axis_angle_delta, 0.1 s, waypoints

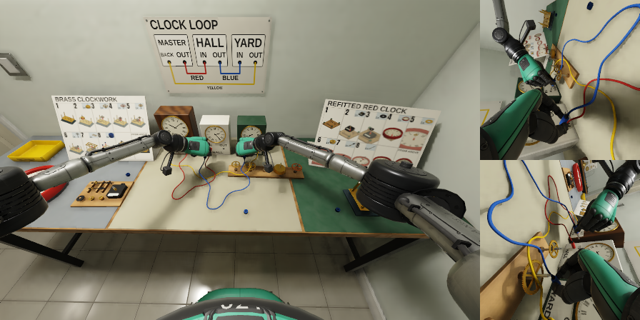R 649 -21 875, 55 -2 -83, 3 100 0, 2, tips 15 35 124, 16 59 125, 7 44 64, -10 43 57, -21 42 52. L 627 156 900, 60 -1 -80, 2 100 0, 2, tips 16 -35 124, 16 -59 125, 7 -45 64, -10 -43 57, -21 -41 52. Base. Head 0 42. Camera 104 0 1389, 71 0 -71, 0 -100 0

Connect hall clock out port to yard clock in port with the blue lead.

right position: 0.0 0.2 0.2; rotation: 0.00 -0.73 0.68 0.7; gripper: 0.1; thumb: 0.1 0.5 -0.1; index: 0.1 -0.5 -0.2; middle: 0.0 0.0 0.0; ring: 0.0 -0.1 0.0; little: 0.0 0.0 0.0
left position: 0.0 0.0 0.0; rotation: -0.01 -0.07 1.00 0.4; gripper: 0.0; thumb: 0.1 -0.7 -0.2; index: 0.1 0.6 -0.2; middle: 0.0 0.0 0.0; ring: 0.0 0.0 0.0; little: 0.0 -0.1 -0.1
base: 0.0 -0.1 0.0
head: -0.3 -0.3
